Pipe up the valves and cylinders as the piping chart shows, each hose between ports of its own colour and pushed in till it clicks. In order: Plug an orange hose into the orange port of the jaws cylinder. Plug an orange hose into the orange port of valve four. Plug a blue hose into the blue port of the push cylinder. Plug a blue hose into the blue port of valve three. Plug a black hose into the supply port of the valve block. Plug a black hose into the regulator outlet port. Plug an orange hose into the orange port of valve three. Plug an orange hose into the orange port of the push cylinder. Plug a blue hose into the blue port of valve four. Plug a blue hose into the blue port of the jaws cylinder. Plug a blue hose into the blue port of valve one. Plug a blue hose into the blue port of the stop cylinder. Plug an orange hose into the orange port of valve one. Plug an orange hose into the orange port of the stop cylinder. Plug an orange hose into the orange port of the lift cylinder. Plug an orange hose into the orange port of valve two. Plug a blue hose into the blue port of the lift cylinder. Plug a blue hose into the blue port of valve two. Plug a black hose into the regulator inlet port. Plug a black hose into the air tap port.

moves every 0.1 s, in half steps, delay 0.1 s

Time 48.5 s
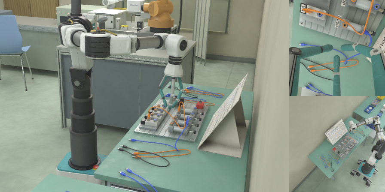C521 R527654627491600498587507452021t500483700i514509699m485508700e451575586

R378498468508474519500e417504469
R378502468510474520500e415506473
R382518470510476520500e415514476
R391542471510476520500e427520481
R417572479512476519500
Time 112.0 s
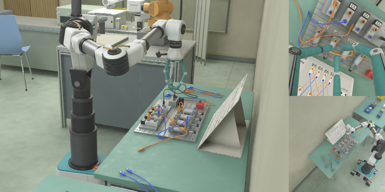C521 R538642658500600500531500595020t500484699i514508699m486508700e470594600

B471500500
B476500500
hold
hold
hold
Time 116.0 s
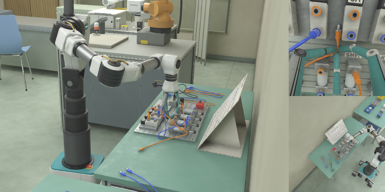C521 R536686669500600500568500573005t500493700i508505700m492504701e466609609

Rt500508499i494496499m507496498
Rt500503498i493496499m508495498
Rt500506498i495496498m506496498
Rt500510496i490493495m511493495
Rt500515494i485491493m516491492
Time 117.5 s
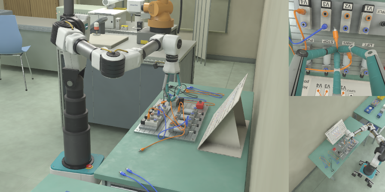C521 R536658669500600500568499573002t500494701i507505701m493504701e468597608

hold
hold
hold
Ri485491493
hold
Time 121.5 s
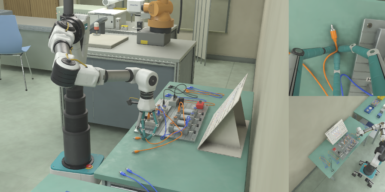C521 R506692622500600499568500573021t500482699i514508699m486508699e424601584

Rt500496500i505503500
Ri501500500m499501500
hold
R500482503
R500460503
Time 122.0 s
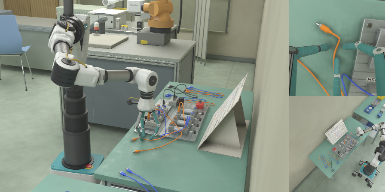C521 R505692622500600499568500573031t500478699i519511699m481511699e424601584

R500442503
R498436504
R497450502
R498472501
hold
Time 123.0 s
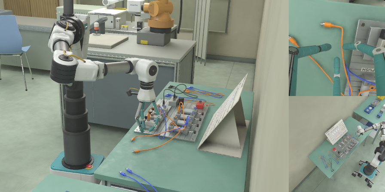C521 R504681622499600497566503575026t500481699i517510699m483510699e423598583

R457498501479472512500t500499500i501500500m499500500
R453500502474468513500t500507498i491495497m508495497
R456502502474468515500t500502500i499499500m501500500
R458510502474468518500t500504499i495497499m505498499
R464518503476468519500t500512496i486492495m515492495
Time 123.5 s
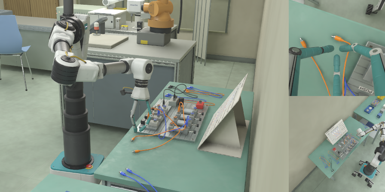C521 R494682620492597478546523586016t500485699i512507698m487508698e425600584

R475526504481476515500t500501500i499500500m501499500
R487528503487484510500t500494503i507504503m494503503
R495520504
Rm496502502
Rt500499500
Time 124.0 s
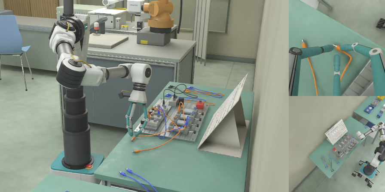C521 R491687619488594468533534588019t500484700i514508699m487508699e429603586

hold
hold
R501512504t500503499i497499499m503498499e503498500
R501526507t500505498i495497498m506497498
R501526504t500502499i498499499m502499499
R498516501t500502499i497498499m503498499
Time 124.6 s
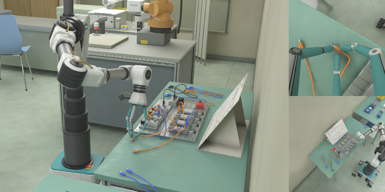C521 R491691620488594468533534588011t500488698i510506698m490506698e430604587

R498508497t500499501i500500501m500500501
R496506495t500501500i498499500m503498499
R496506495
R495506494t500502499i497499499
R495504494498500501500t500502500m502499500
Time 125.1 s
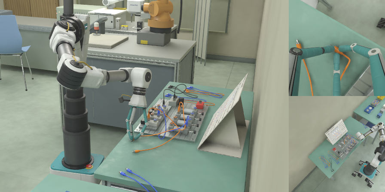C521 R491692619488594468533534588010t500488698i510506698m491505698e429604586

R494506492
R494504492m503499500
R494504492
hold
R495504497
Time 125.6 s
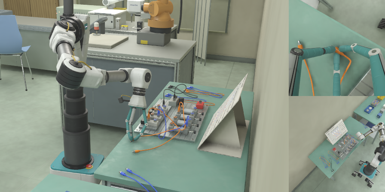C521 R490692618488594467533535588009t500490698i510506698m490505699e429604586

R495498497
R495488497
R497468500
R498452501
R500458503t500501500i496498500m504499499
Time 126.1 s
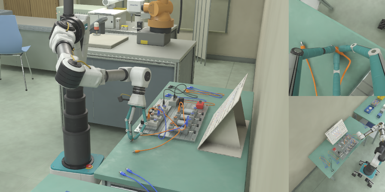C521 R490688617488594467533535588006t500489698i508505698m493504698e428603585

Ri498498500m502499499
Rt500499502i502501502m499501502
Rt500502502i499499502m501499502
Rt500503500i498499501
Rt500506500i496498500m504497500
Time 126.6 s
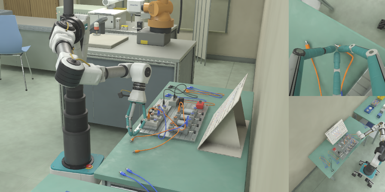C521 R490685617488594467533535588002t500492700i506504700m494503700e428602585

Rt500503499i497499499m503499499
Rt500506498i492496497m508496497
Ri493496497m507496497
R501502507t500503499i496497498m504497498
R501508514t500496500i502501499m498501499
R502508516502500499500t500491500i508504500m492505500
Rt500491500i508505500m491505500
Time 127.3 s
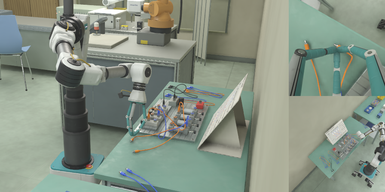C521 R490686619488594467533535588002t500492699i506503699m494503699e429603586

hold
Rt500498500
hold
hold
R496506501498498501500i499500500m501499500
R494514499498496501500t500504499i495497498m506497498
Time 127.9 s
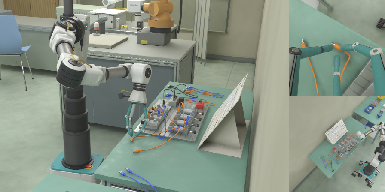C521 R491687619488594468533534588019t500484699i514508699m486508700e429603586

R494520499t500502500i499499500m502499500
R496520501t500503499i497498499m504498499
R497516500t500499501i501501501m498501501
R498510497i501501501
R498506497
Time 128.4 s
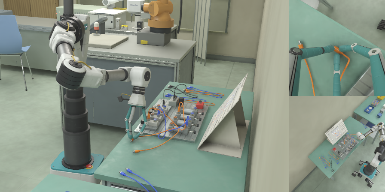C521 R490691619488594467531535588013t500486699i511506699m489506699e429604586

R496506495
R496504495
R496504495
R496504495t500501500
R495504497t500501500i498499500m503499500
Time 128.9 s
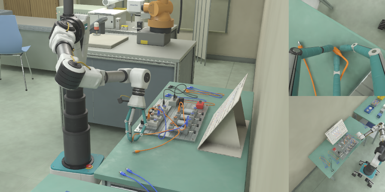C521 R490692617488594467531535588016t500485700i512507699m488507699e428604586

R493504495i496497500m504498500
R495504494m504498500
Rt500501500i499499500m502499500
R495502497t500504499i495498498m505497498
R496496498
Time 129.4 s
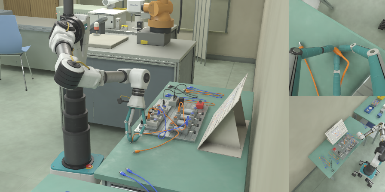C521 R489692616489594467531535588013t500486699i511506700m490506700e427604586

R496486501
R497468500i495497498
R498454501
R498460501t500503499m506497498
R498476504
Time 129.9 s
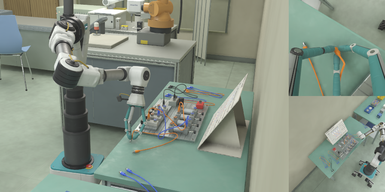C521 R489687616489594467531535588010t500488699i510505699m490505699e426602585

hold
hold
hold
R503474510t500503499i494497498m506497498
R506448518t500504499i493497498m507497498
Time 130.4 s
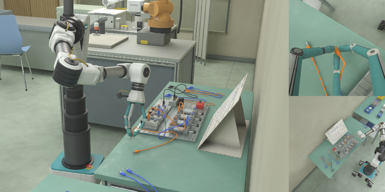C521 R489685616488594467531535588010t500488699i510505699m490505699e426601585

R514416527507498499500
R514396534514496499500m507496497
R518388539520494497500t500504499
R521392550523492494500i493496497m508496497e501456494
R531408565523490494500
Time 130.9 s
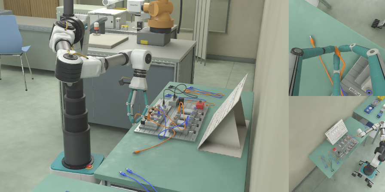C521 R492666623491597476529526592009t500489699i509505699m490505699e428594584

R539428582525492493500
R546454594526492495500
R549474601526492495500
R550490606525490493500
R550498606525490493500
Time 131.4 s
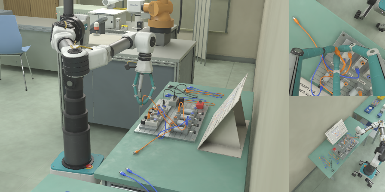C521 R502654643497600494524506597009t500489699i509504699m490505699e439593588

R550506606524492491500
R548518600524492491500e540520522
R539550579519494492500
R525576554513496494500
R511582530
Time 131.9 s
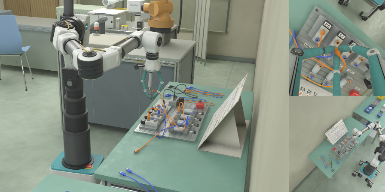C521 R513660665501599511517489598009t500489699i509504699m490505699e448599593

R503566513
R498538504
hold
R498502501
hold
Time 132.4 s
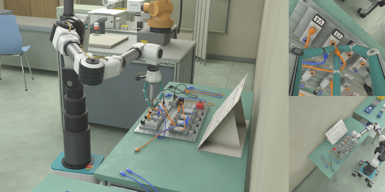C521 R514671667502599513517487598009t500489699i509504699m491505699e448603594

hold
hold
hold
hold
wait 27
R498508501
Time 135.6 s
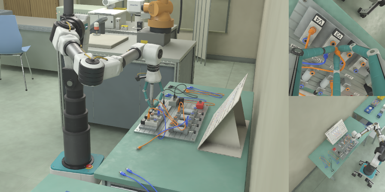C521 R514671667503599513517487598009t500489699i510504699m491505699e448603594

R498516501
R498520501
R500514503
hold
R498502504
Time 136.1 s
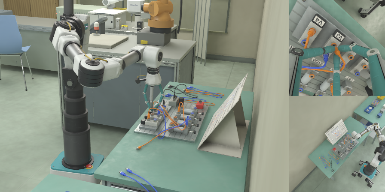C521 R514674667503599513517487598009t500489699i510504699m491505699e447605594

hold
hold
hold
hold
R498498501497500500500
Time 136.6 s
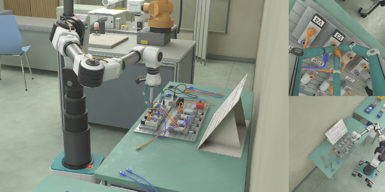C521 R514674667503599513517487598009t500489699i510504699m491505699e447605594

R498498501493500501500
R497498500488500501500
R497500500485500504500
R496500498485500504500
R498500497484500502500
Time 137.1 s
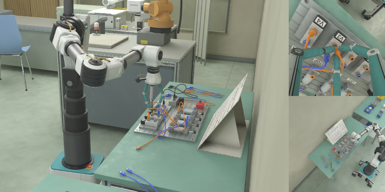C521 R514674667501600505517495598008t500490699i509505699m491505699e451605596

R498500497488500501500
hold
hold
R497500500498500501500
hold
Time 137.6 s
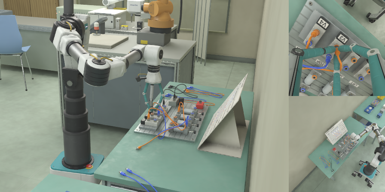C521 R514674666500600500517500599008t500490699i509504699m491505699e453605597

hold
R496500498508500497500t500508497i487493495m514492494
R495500494513500494500t500515494i478488490m522487490
R494506492t500517493i474486488m526485488
R496512495506500498500
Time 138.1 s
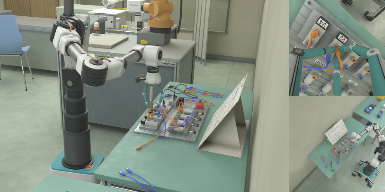C521 R514675665502600506517494598006t500492697i509504699m491505699e449605595

hold
hold
R497508500500500500500m526485488
hold
hold
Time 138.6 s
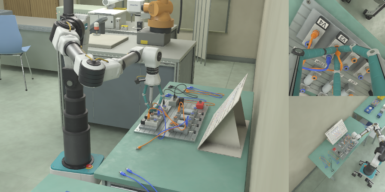C521 R514675665503600507517493598006t500493697i509505699m491506699e448605594

R497506500503500500500
R499506498507500499500
R498512497
R496518498
R497522500
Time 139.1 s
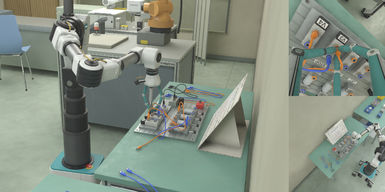C521 R514676665504599510516489598006t500493697i509505699m491506699e446606593

R497526500
R497524500
hold
hold
R498506501t500513495i477487490m523486489
R498498501t500504499i488494495m512492495
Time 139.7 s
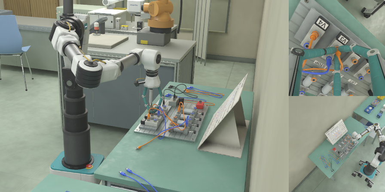C521 R514677665504599510516489598006t500493697i509505698m491506699e446606593

R500496503500500500500t500494502i501501500m499500500
R498496504t500491503i505503501m495502501
R497494502t500491502i505504501m494503500
R498488504t500496501i505503501
R500474503i502501500m496502500
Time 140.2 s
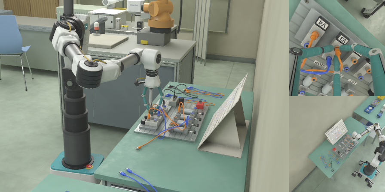C521 R514677665504599511516489598020t500483700i514508699m487508699e446606593

R500460503
R500442503i499499500e503470495
R497428500
R494412482498500501500m500501501
R488408459495504504500
